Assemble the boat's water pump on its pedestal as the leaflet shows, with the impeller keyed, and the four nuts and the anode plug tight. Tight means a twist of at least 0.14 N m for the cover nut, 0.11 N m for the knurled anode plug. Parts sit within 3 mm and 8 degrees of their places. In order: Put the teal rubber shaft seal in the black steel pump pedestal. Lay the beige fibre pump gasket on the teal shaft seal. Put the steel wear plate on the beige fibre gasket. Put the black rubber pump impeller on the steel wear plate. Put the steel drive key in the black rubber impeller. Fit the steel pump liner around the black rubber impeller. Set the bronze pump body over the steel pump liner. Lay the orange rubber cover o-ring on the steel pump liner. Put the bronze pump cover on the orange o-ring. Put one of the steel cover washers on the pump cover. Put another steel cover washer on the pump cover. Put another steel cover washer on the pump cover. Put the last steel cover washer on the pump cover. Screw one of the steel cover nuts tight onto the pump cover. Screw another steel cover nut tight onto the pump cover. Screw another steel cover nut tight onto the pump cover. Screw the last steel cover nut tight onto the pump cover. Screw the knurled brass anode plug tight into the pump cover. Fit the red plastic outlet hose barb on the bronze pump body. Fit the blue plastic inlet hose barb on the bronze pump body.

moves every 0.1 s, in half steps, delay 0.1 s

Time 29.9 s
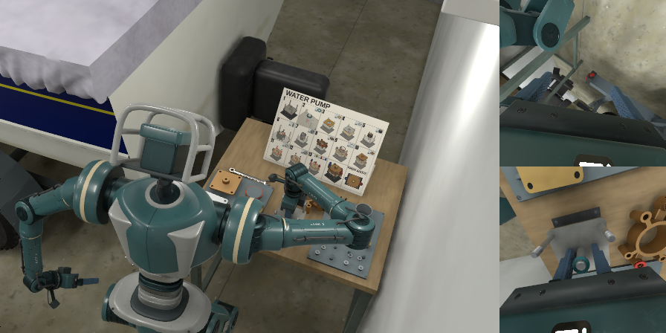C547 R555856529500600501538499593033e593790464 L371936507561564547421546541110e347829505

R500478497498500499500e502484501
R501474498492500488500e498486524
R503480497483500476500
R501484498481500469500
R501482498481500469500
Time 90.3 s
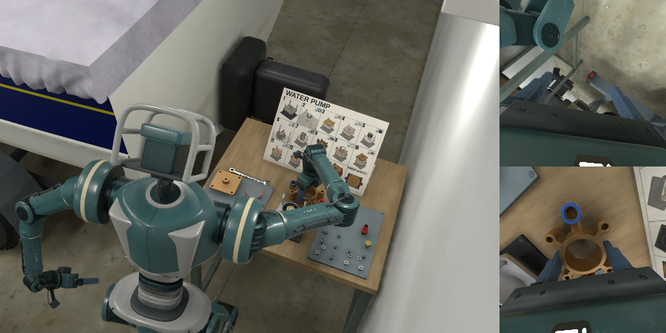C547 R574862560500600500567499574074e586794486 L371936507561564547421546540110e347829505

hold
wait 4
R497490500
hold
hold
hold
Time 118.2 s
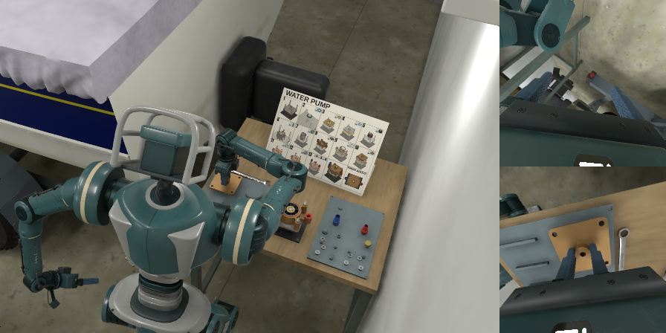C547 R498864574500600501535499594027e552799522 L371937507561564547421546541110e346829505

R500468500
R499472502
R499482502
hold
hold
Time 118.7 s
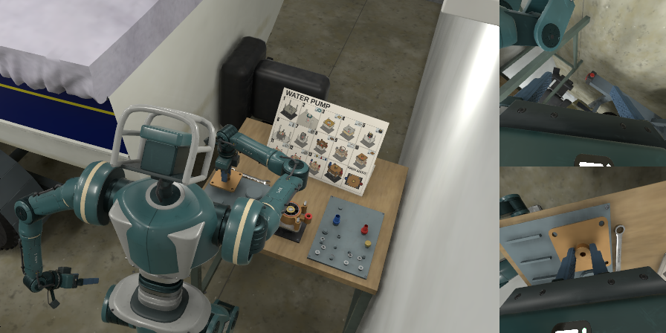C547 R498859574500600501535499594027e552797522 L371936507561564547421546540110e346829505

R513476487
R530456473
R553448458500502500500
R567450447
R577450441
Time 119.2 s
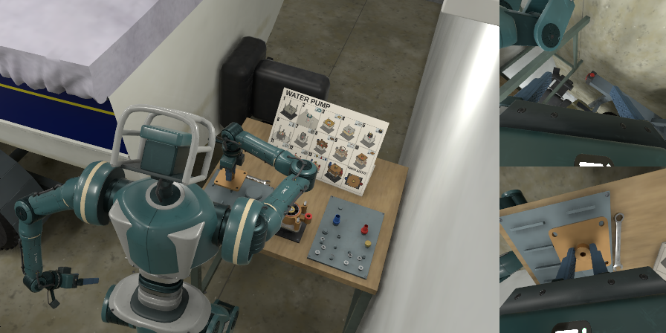C547 R506851568500600501536499593027e564792515 L371936507561564547421546541110e346829505

R575446440
R576448439500502500500
R574452439
R573458436
R576464433
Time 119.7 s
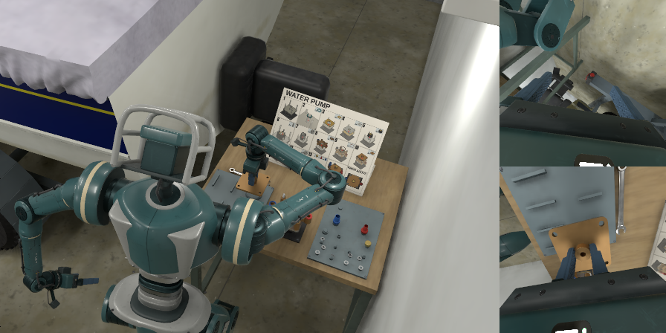C547 R526839552500600502537499593027e582787496 L371936507561564547421546541110e346829505

R578474430
R580486428498502499500
R580490431
R576492439
R561496454
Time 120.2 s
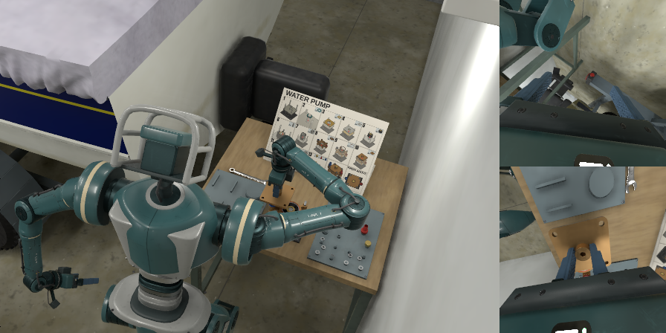C547 R547834534500600501537499593027e592785470 L371936507561564547421546541110e346829505

R541502469
R520502488
R508502496
R502502501
R500502500
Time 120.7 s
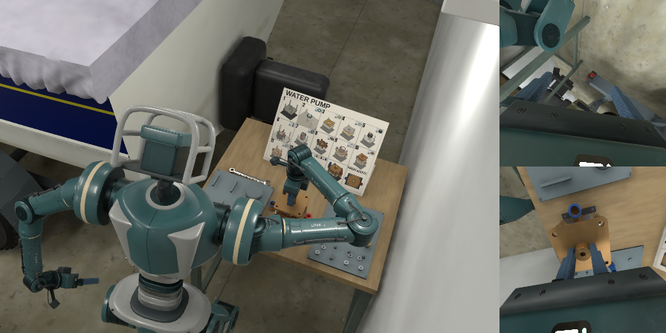C547 R555835528500600501537499593027e593785463 L371936507561564547421546540110e346829505

R500502500
R500502500
hold
hold
hold
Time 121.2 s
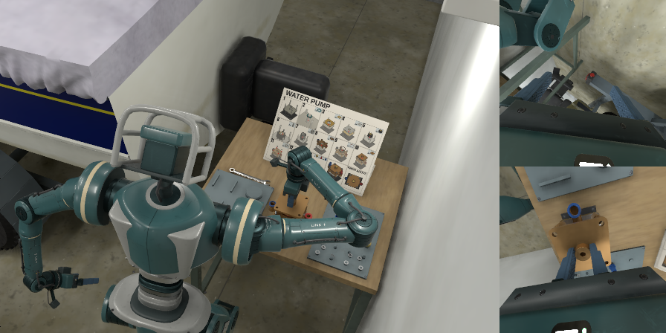C547 R555837528500600501537499593027e593786463 L371936507561564547421546541110e346829505

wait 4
R498500499
R500504497500502500500
R500510497
R500512497
R498514499
R498512499
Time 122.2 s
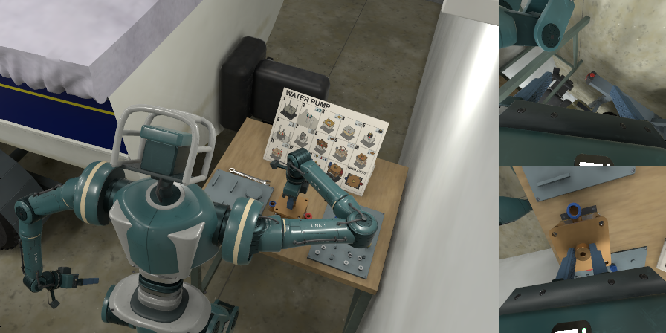C547 R555840528500600501538499592027e593786463 L371936507561564547421546541110e346829505

R498506499
R500500500
hold
hold
hold
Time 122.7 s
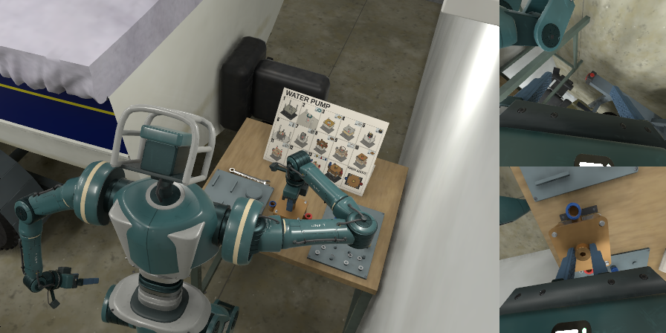C547 R555842528500600501538499592027e593787463 L371936507561564547421546541110e346829505

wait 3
R498496499
R497500500
R497504500
R498504499
R498504499499500502515
R498502499500500500511
R498500499500500500500
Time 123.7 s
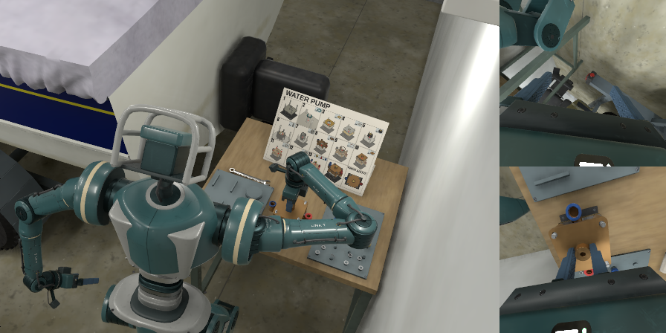C547 R555843528500600501538499593033e593787463 L371936507561564547421546541110e346829505

hold
hold
hold
R503472497e502488494
R513448490e503478484
R539456468
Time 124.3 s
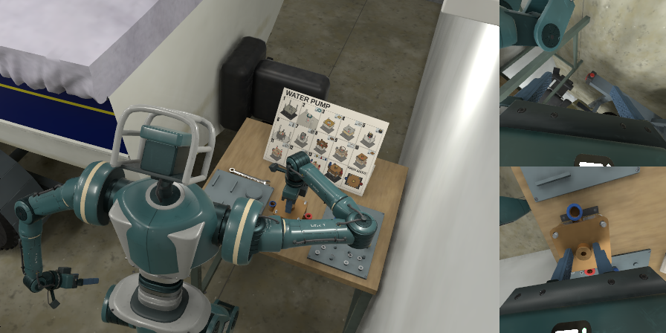C547 R555839528500600501538499593038e593785462 L371936507561564547421546541110e346829505

R567482444500500500486
R580504431
R580518431
R575534437
R573548443
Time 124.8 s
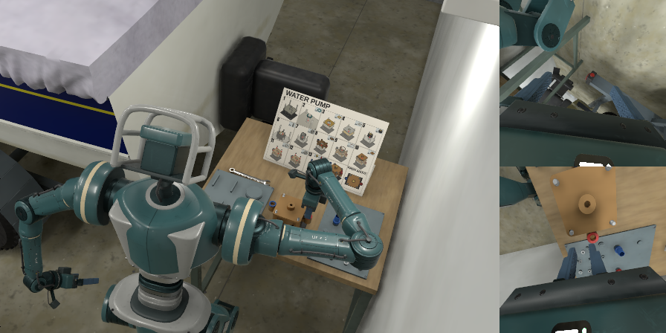C547 R573838512500600501538499593024e592783437 L371937507561564547421546541110e346829505

R571554445
R570554443
R570552443e484498453
R570550446
R567550447
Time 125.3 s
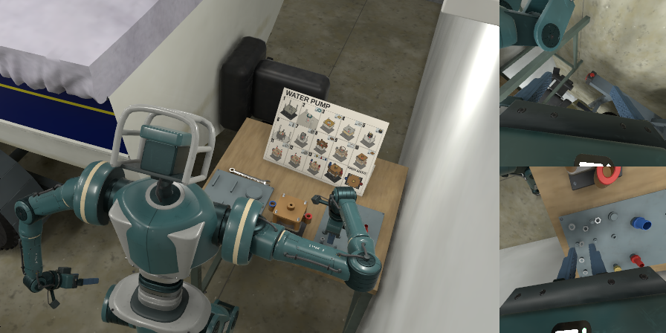C547 R592852498500600501538499593024e587782423 L371937507561564547421546540110e346829505

R559548450
R537540468
R516530484
R504514495
hold
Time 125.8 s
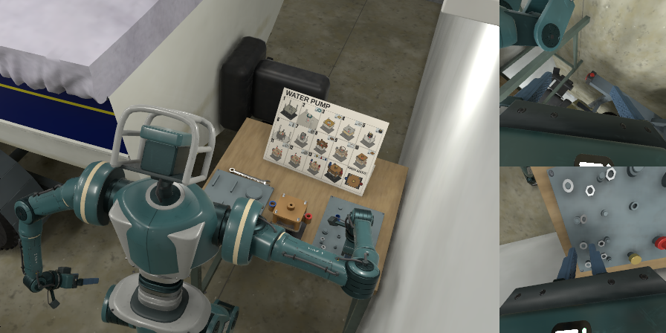C547 R603862489500600501538499593024e586781421 L371936507561564547421546541110e346829505

R500500500
hold
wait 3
R502512501
R500524503
R500524503
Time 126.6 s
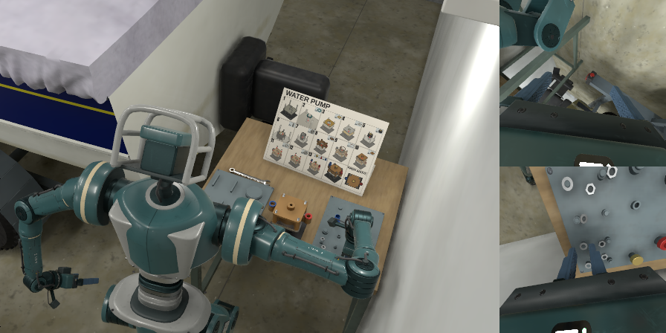C547 R603864489500600501538499593024e586781422 L371937507561564547421546541110e346829505

R500516503
R500510503
hold
hold
R501498498500500500497
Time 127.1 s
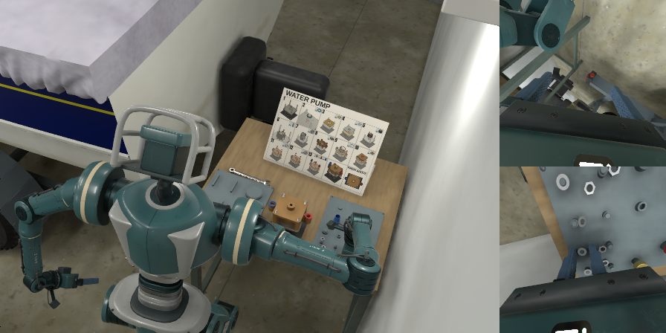C547 R603867490500600501538499593024e587781423 L371936507561564547421546541110e346829505

R501498498500500500496
R500500500500500500508
R500500500500500500497
hold
hold
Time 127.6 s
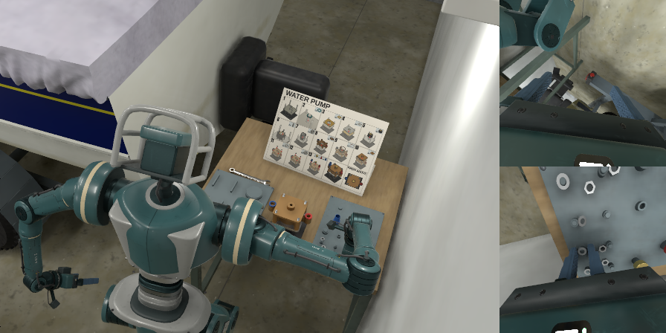C547 R603867489500600501538499593017e587781423 L371936507561564547421546541110e346829505

R500500500500500500497
hold
R500498500
R500486500
R500474500
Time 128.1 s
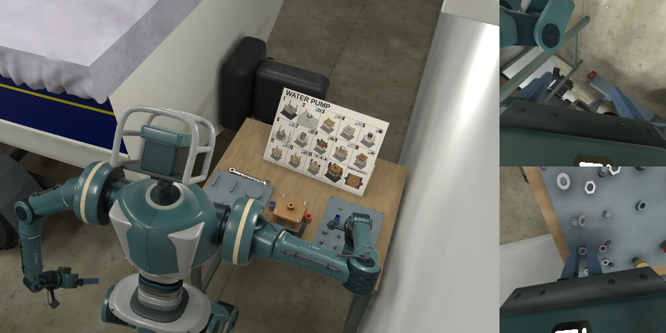C547 R603866489500600501538499593015e587781423 L371936507561564547421546541110e346829505

R500474500
R497482500
R497492500
R500496500
hold
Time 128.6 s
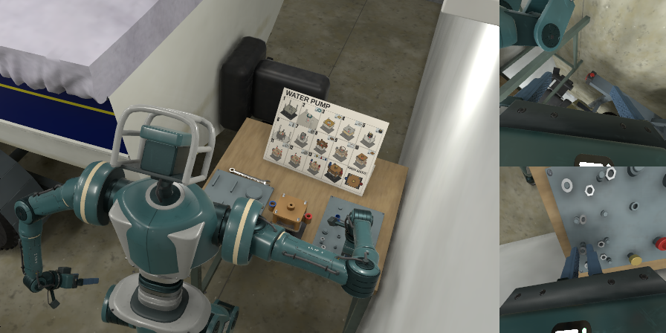C547 R603862489500600501538499593015e586780421 L371936507561564547421546541110e346829505

hold
R484480510
R467460522
R442454533
R424456539e509510515
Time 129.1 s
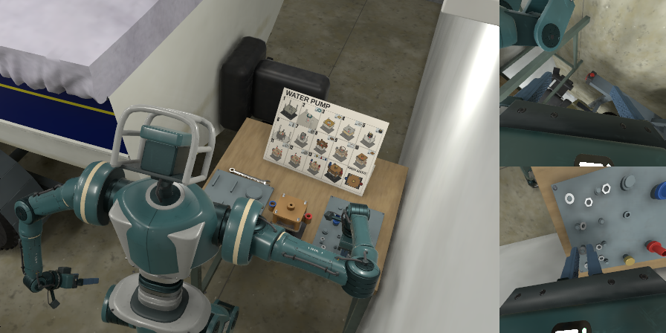C547 R596855493500600501538499593015e586780421 L371936507561564547421546541110e346829505

R418456544e511512525
R419454545e515510536
R419454542
R419454539
R418460544
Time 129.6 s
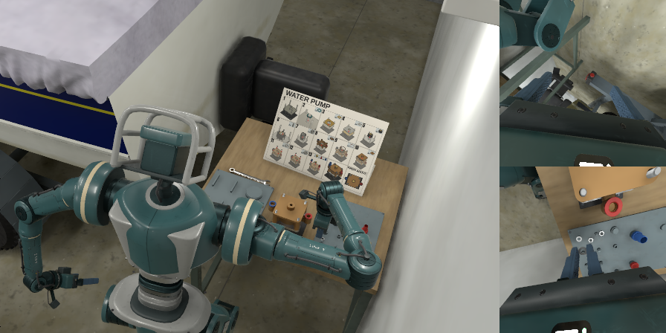C547 R574843504500600501538499593015e590783431 L371936507561564547421546541110e346829505

R418466549
R417476551
R414486548
R415492547
R419496545e501502597
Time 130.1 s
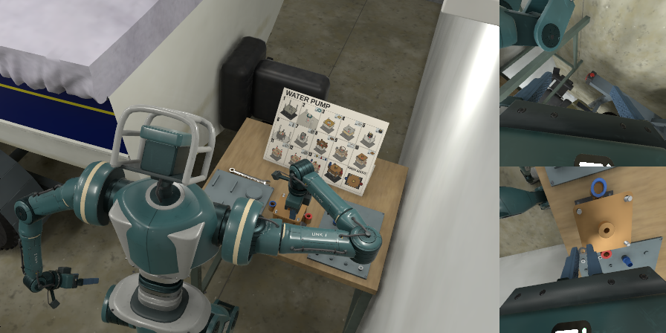C547 R551837517500600501538499593015e594785455 L371936507561564547421546541110e346829505

R439502533e497500573
R459508521e496498549
R481510510e495504525
R495506506
R502506501
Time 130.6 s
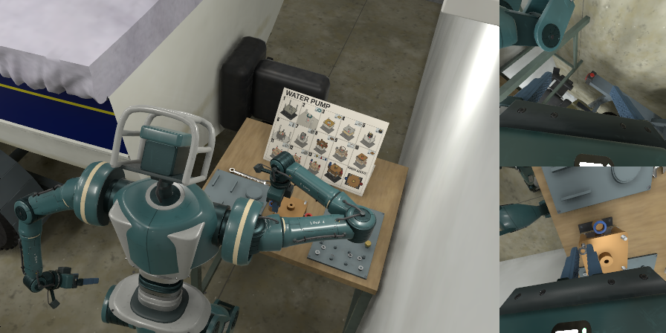C547 R542838522500600501538499592015e593786467 L371936507561564547421546541110e346829505

R502506501
R502506501
R500506500
hold
hold
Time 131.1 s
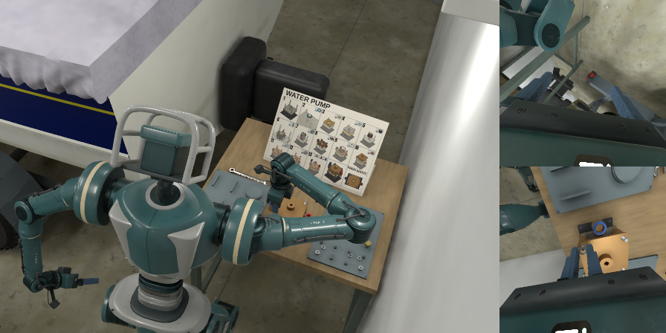C547 R542840522500600501538499593015e593786467 L371936507561564547421546541110e346829505

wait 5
R502504501
R503508503
R502510501
R500512500
R498514499
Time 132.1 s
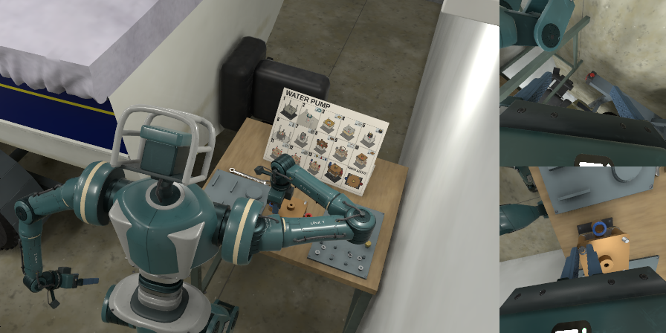C547 R542842523500600501538499593015e593787467 L371936507561564547421546541110e346829505

R500514500
R500508500
hold
hold
R500500500500500500507
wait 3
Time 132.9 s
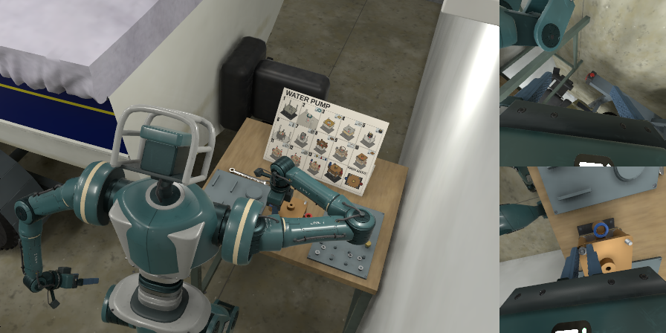C547 R542844523500600501538499593015e593787467 L371936507561564547421546541110e346829505

hold
hold
hold
hold
R505472497500498500500
R515448491500494500500
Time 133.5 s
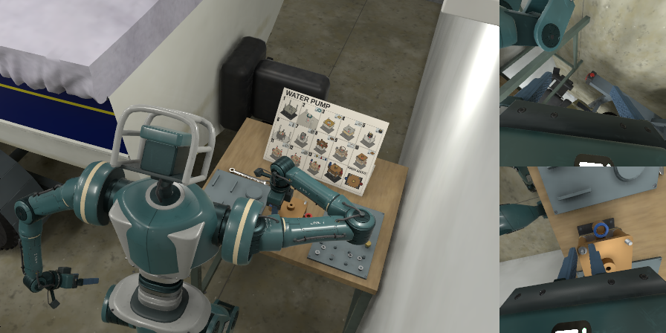C547 R543842522500600501537499593022e593787466 L371936507561564547421546541110e346829505

R542454475500482500500
R568476455500472500503
R584494445500466500500
R587506442500464500500
R580528444498466499500
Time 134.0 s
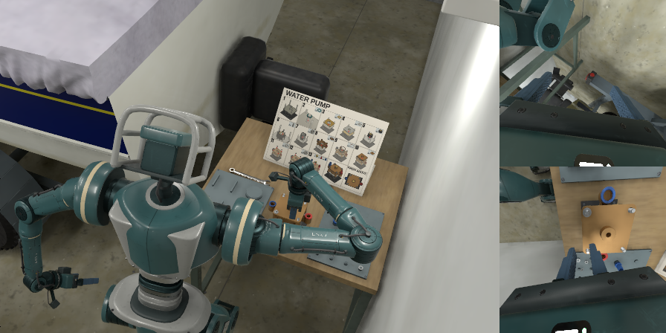C547 R560836511499600502514499599025e593784443 L371936507561564547421546541110e346829505

R572550448498470499500
R558572457500476500500
R549582468500480500500
R542582475498480499500
R538572479500484500500
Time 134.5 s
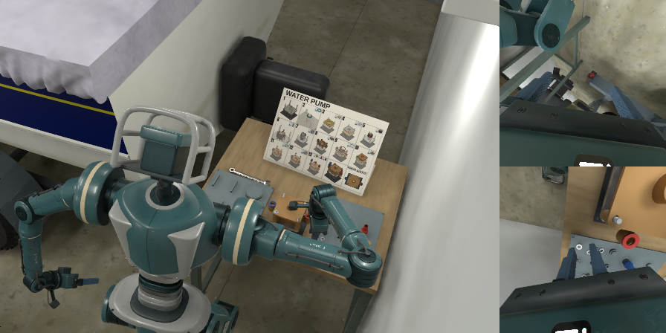C547 R575854501499600501491499600025e589782429 L371936507561564547421546541110e346829505

R526554485500490500500
R512536492
R503518497
hold
hold
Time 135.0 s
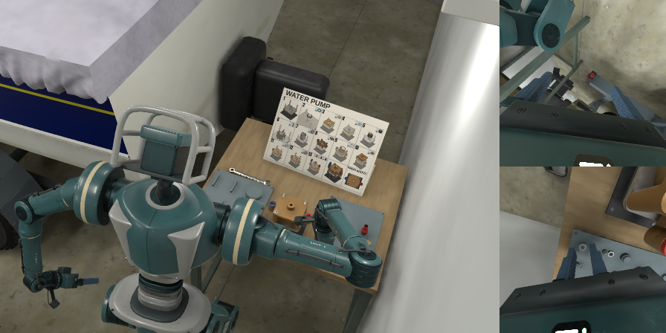C547 R579862499499600500487499599025e589782429 L371936507561564547421546541110e346829505

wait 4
R503512503
R506526502
R504526501
R503518500
hold
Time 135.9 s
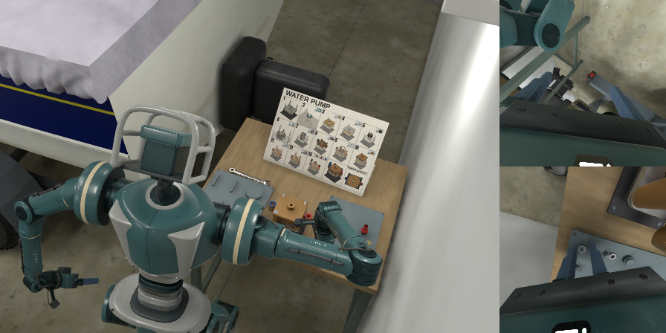C547 R580867499499600500487500599025e590783431 L371936507561564547421546541110e346829505

hold
R500500500
R500500500500500500497
R500500500500500500508
R500500500500500500497
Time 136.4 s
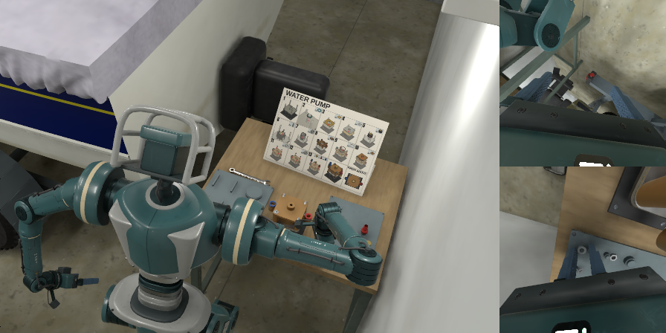C547 R580867499499600500487499599022e590783431 L371936507561564547421546541110e346829505

hold
hold
R500500500500500500497
hold
R500500500500500500497
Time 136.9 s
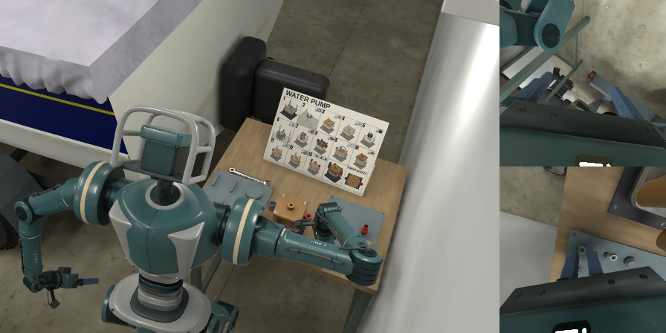C547 R580867499499600500487499599017e590783431 L371936507561564547421546541110e346829505

hold
R500500500500500500497
R500498500
R500488500
R500476500500500500496
R498476499500500500508
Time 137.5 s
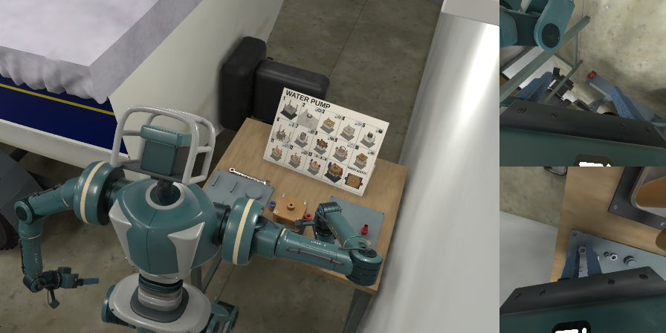C547 R580866499499600501487499599014e590782430 L371936507561564547421546541110e346829505

R500482497
R500490500
R500496500
hold
hold
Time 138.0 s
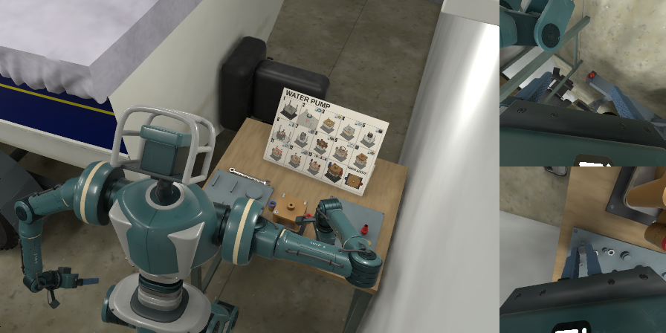C547 R580862499499600500487499599014e589782429 L371936507561564547421546541110e346829505

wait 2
R494474511
R487448525
R476434542
R467432553
R462428559
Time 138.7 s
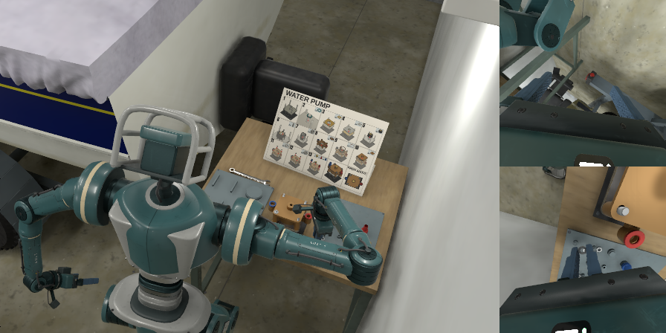C547 R575850506499600501487499599014e591783434 L371936507561564547421546541110e346829505

R460430561
R457444568e514504581 Le500500500
R451460576
R445476582
R440494580
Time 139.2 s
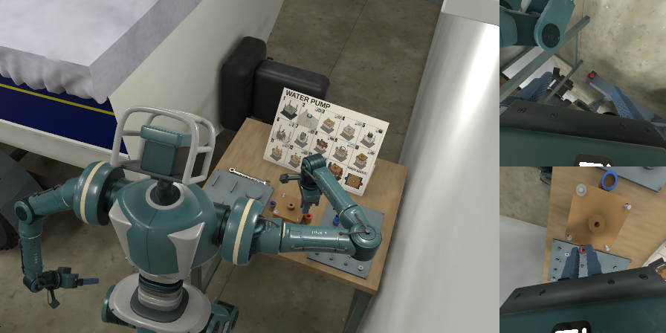C547 R562836525499600500487500599014e594785457 L371936507561564547421546541110e346829505

R440500580
R445500574
R460506552
R479514529503500500500
R494514511
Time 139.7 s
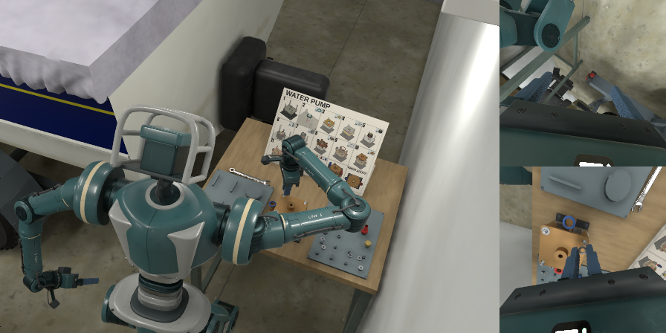C547 R550838541500600500487500599014e590786477 L371937507561564547421546541110e346829505

R499510502
R500508500
R501508498
R501508498
R500506497
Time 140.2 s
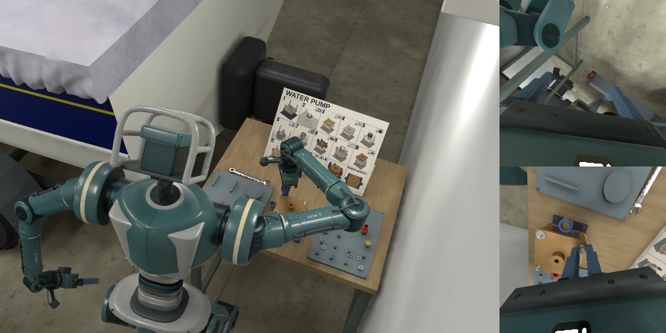C547 R550840541499600501487499599014e590787477 L371936507561564547421546541110e346829505

hold
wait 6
R502502501
R502504501
R499508502e499492504
R497512500e500496500
